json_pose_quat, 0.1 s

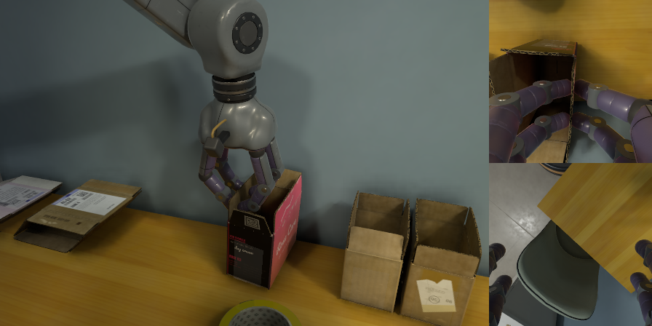R 601 25 363, 0 0 -100, 0 100 0, 151, tips 22 -87 176, 22 87 176, -22 87 176, -22 -87 176. L 539 617 126, 10 10 -99, -67 74 1, 0, tips 22 11 173, 22 -6 171, -22 -8 171, -22 9 172. Camera 323 141 423, 38 83 -41, 91 -42 -2
{"right": {"position": [0.601, 0.025, 0.363], "rotation": [0.000, 0.001, -1.000, 0.000], "gripper": 0.151, "thumb": [0.022, -0.087, 0.176], "index": [0.022, 0.087, 0.176], "middle": [-0.022, 0.087, 0.176], "ring": [-0.022, -0.087, 0.176]}, "left": {"position": [0.539, 0.617, 0.126], "rotation": [0.065, -0.360, 0.930, 0.028], "gripper": 0.000, "thumb": [0.022, 0.011, 0.173], "index": [0.022, -0.006, 0.171], "middle": [-0.022, -0.008, 0.171], "ring": [-0.022, 0.009, 0.172]}}

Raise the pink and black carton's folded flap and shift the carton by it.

{"left": {"position": [0.539, 0.617, 0.127], "rotation": [0.067, -0.359, 0.931, 0.024], "thumb": [0.022, 0.005, 0.169], "index": [0.022, 0.000, 0.168], "middle": [-0.022, -0.001, 0.168], "ring": [-0.022, 0.000, 0.168]}}
